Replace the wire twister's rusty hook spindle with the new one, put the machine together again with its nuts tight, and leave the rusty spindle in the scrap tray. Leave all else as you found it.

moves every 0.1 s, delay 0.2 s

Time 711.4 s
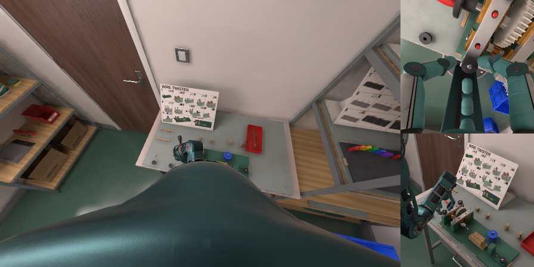C560 R475698320500600500597500475039t500472652i524514653m476514652e501649251

R457500503500489501500
R455500503500490501500
R456501502500491501500
R457503502500491501500
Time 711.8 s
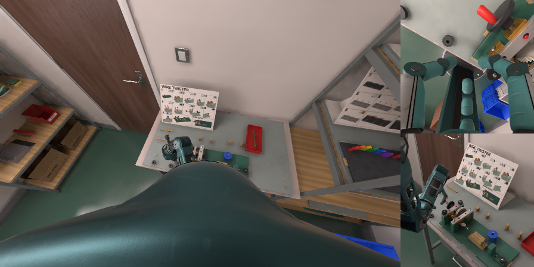C560 R459696321500600500600500490039t500472653i524514653m476514653e499649258

R458506503500490500500
R459512503500490500500
R461517503500491501500
R464522503500492501500
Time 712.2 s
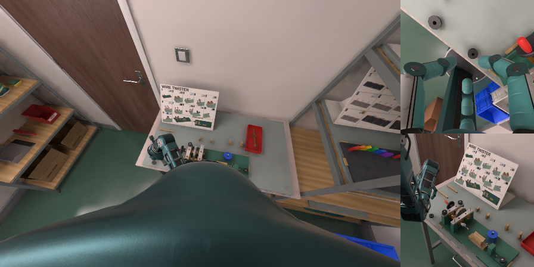C560 R440698321501600500600499505039t500472653i524514653m476514653e492647266

R467526504500493501500
R475529504500494501500
R484530503500496501500
R492526502500498501500
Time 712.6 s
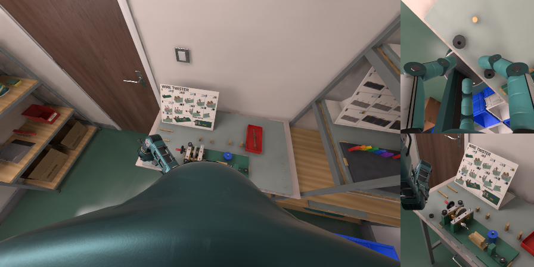C560 R424707322501600500598499517039t500472653i524514653m476514653e482644274

R498520501
R500511500501499501500
hold
hold
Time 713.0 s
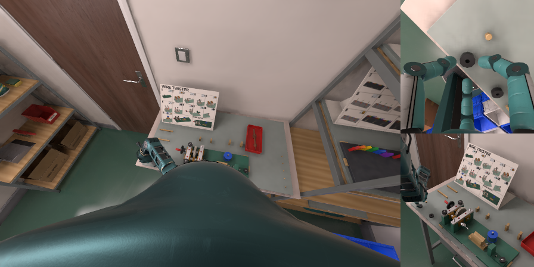C560 R420718323501600499598499521039t500472653i524514653m476514653e477641279

R500500500
hold
R500501500
R500505500
R500510500
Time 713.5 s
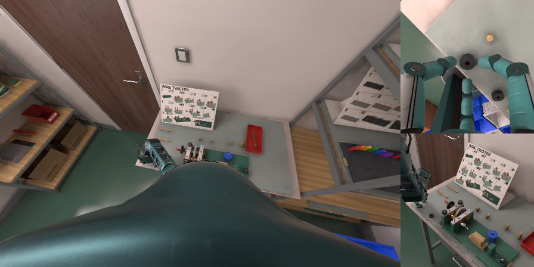C560 R419719323500600500598500522039t500472653i524514653m476514653e477641279

R500512501
R500511500
R500508500
R500504501
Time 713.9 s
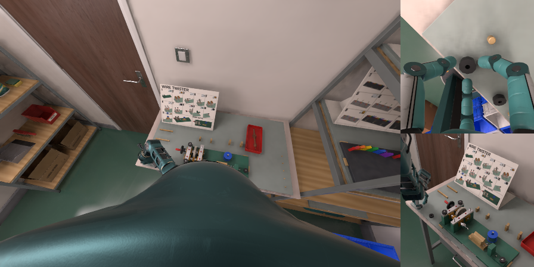C560 R419723323500600500598500522039t500472653i524514653m476514653e476640281

hold
hold
Rt500503500i497498500m503498500
Rt500505500i495497500m505497500
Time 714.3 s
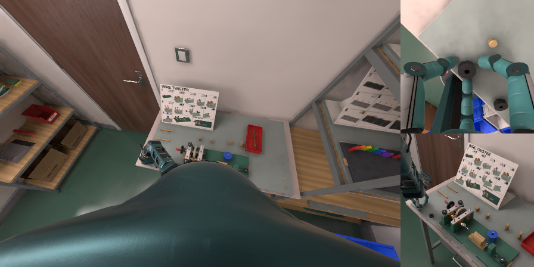C560 R419725324500600500598500522039t500472653i524514653m476514653e475639282

Rt500505500
Rt500505500i495497500m505497500
Rt500501500i499499500m501499500
Rt500510496i487493494m513493494
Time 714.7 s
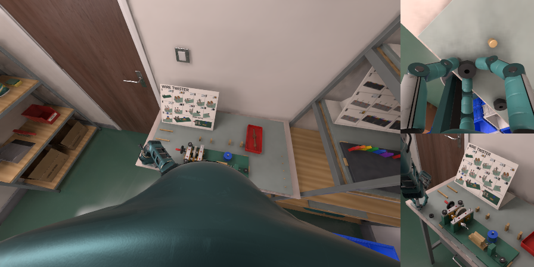C560 R419725324500600500598500522029t500477653i520512653m480511653e475639282

Rt500521490i475485484m525485484
Rt500528483i466480474m534480474
Ri468482476m532482476
Rt500527484i470482478m530482477
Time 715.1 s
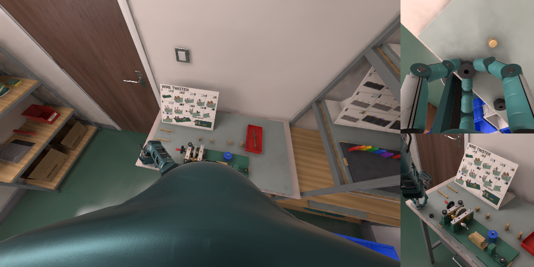C560 R419725324500600500598500522022t500480652i516510651m484509651e475639282

Rt500526485
Rt500527484i469482477
R500500500
hold
R500498500m531482476
R500495500
R500489499
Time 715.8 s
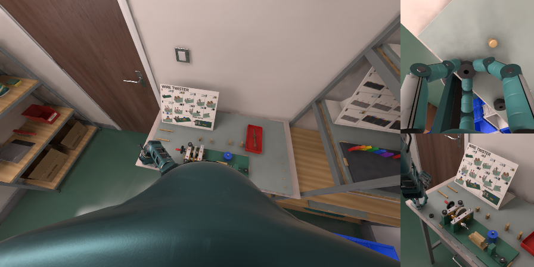C560 R420725324500600500598500522021t500480652i516509651m484509651e475639282

R501483500
R503476501
R505470501
R510467502
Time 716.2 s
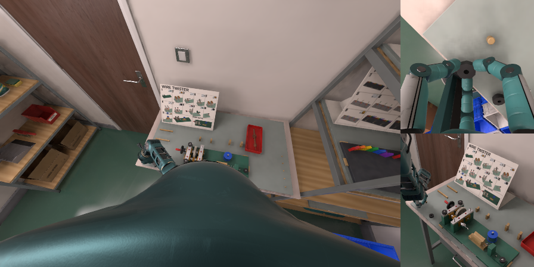C560 R420721323500600500598500522021t500480652i516509651m484509651e477640279

R516466503
R522468505
R528472507
R533479507
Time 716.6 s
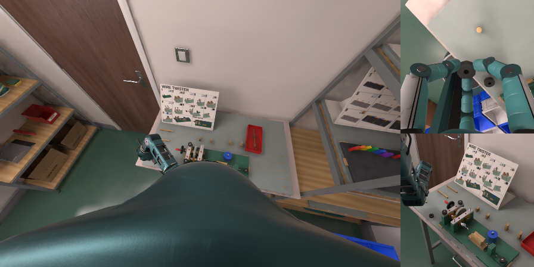C560 R424707324500600501598500522021t500480652i516509651m484509651e482643276

R536485508499499500500t500528484i470481477m530481477
R538491509i470481477m530481477
R539495510i470481477m530481477
R540498510500500499500i470481477m530481477
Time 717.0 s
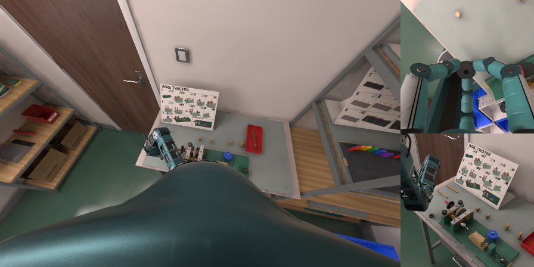C560 R437697328499600500597501523021t500480652i516509651m484509651e488645274

R541499510i470481477m530481477
R540499511i470481477m530481477
R539500511t500527484i470481477m530481477
R539500510i470481478m530481477
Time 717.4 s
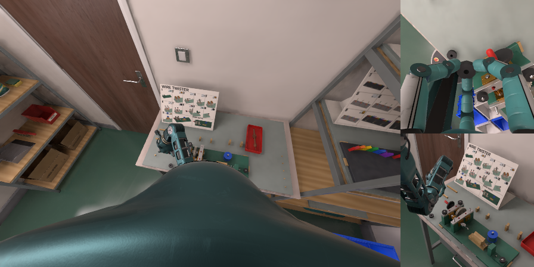C560 R455695332499600500597501523021t500480652i516509651m484509651e493646274

R540499509i470481478m530481477
R540498510i470481477m530481477
R540499511i470481477m530481477
R540500510i470481477m530480477
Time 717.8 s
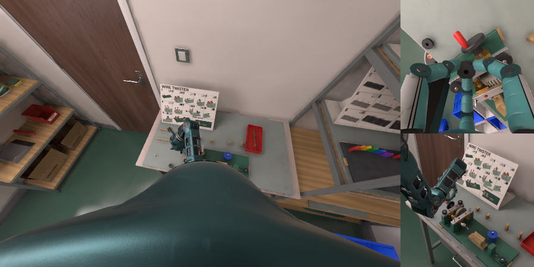C560 R472695337499600500597501523021t500480652i516509651m484509651e498645276

R539500509i470481477m530480477
R537499509500499499500t500528483i471481477m530480477
R532500508i471480477m529480477
R525503506i471480477m529480477
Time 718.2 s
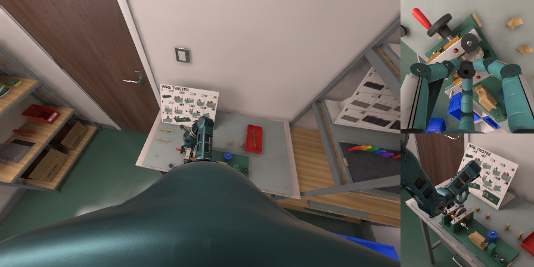C560 R489695342499600500597501523021t500480652i516509651m484509651e503644280

R517505503i471480477m529480477
R509504502i470480477m530480477
Ri470480477m530480477
Ri470480477m530480477
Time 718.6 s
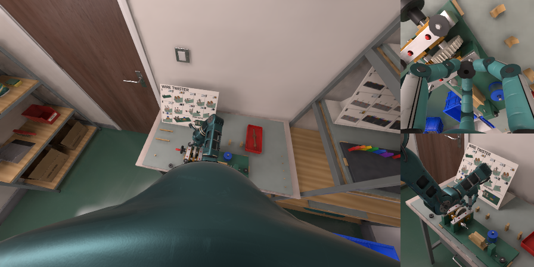C560 R500696345500600500597500524021t500480652i516509651m484509651e507642284

Ri471480477m529480477
Ri471480477m529480477
Ri471480477m529480477
R501500500i471480477m529480477
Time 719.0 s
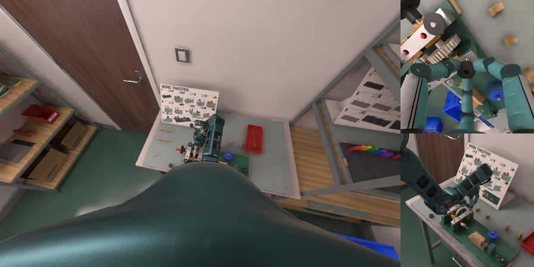C560 R501697345500600500597500524021t500480652i516509651m484509651e507642284

R501501501i471480477m529479477
R501502502500499500500i471480477m529479477
R501502501i471480478m529479477
R501503500500499500500i471480478m529479477
R500504500500499500500i471480478m529479477
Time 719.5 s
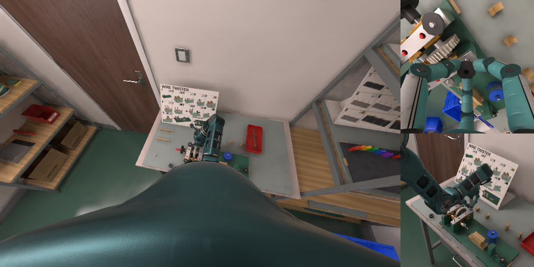C560 R501697345500600500597500524021t500480652i516509651m484509651e507642285

R500505501500498500500i471479478m529479477
R500506501500497500500i471479478m529479477
R500506501500497500500i471479478m529479477
R500505501500497500500i471479478m529479477
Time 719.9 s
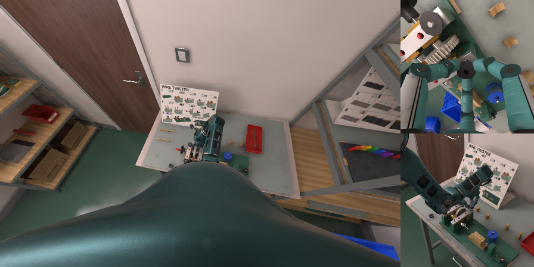C560 R502699345500600500597500526021t500480652i516509651m484509651e507642285

R500504501i471479478m529479477
Ri472480478m529479477
Ri472480478m529479477
Ri472480478m529479477
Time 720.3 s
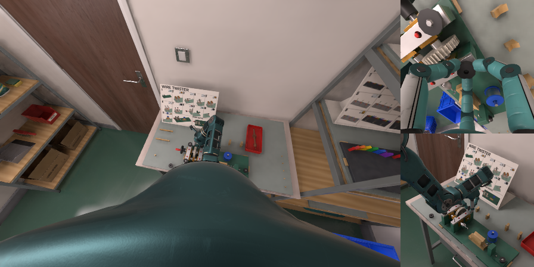C560 R502701345500600500595500530021t500480652i516509651m484509651e508641286

R500500501i472479478m529479477
R500500500500504500500i472479478m529479477
R500501500500511500500i472479478m529479477
R499502500500522500500i472479478m528479477
R499501500500533500500i472479478m528479477
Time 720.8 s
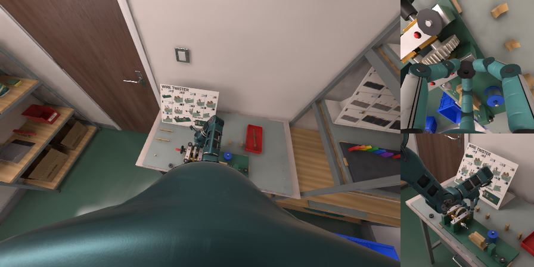C560 R502701345500600500596500528021t500480652i516509651m484509651e508642285

R499500500501539500500t500529483i472479478m529478477
R499500500501541500500t500529482i471479477m529478476
R499500501500542500500i471479477m530478476
R499500501500542500500i471479477m529478476
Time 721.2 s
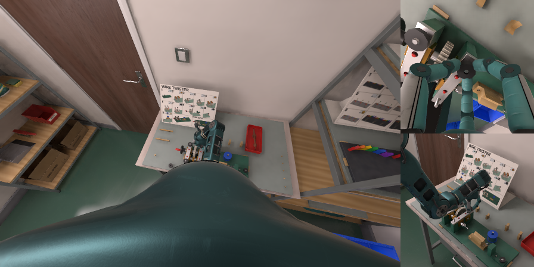C560 R501701345500600500599500484021t500480651i516509651m484509651e506645278

R499500501501541499500i471479477m529478476
R500500501501541499500i471479477m530478476
R500500501500542500500i471479477m530478476
R500500501500542500500i471479477m530478476
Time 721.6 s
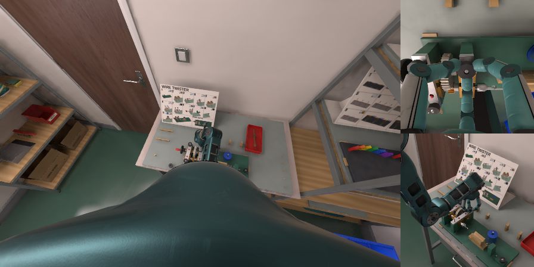C560 R502702345500600500571500429021t500480651i516509651m484509651e504648268

R500499502501532499500i471479477m530478476
R500499502501515499500i471479477m530478476
Ri471479477m530478476
Ri471479477m530478476
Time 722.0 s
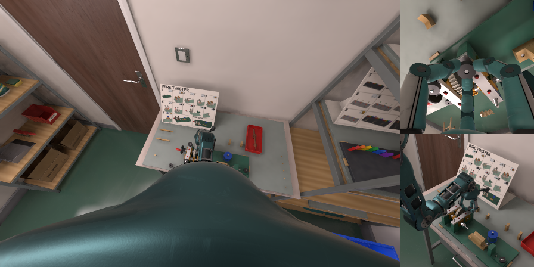C560 R502701345500600500521500402021t500480651i516509651m484509651e502649262

R500499502500500500500i471479477m530478476
Ri471479477m530478476
Ri471479477m529478476
Rt500516492i484488490m516487490
Rt500501500i499500500m501500500
Rt500499500i501500500m499500500
Rt500498500i501500500m499500500
